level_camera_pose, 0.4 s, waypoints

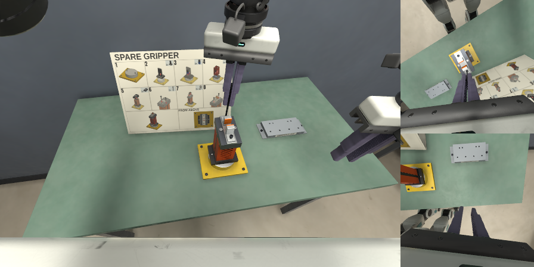R 349 357 192, 0 100 1, 100 0 -6, 24. L 74 297 321, 0 100 0, -98 0 21, 4. Base. Head 0 54. Camera 1360, 0 81 58, 100 0 0
R587589298500600501600500494024 L519574330500600500402500521004 B500500500 E500500

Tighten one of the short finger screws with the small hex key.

R587589298500600500600500495024 L519575330500600500449500586000
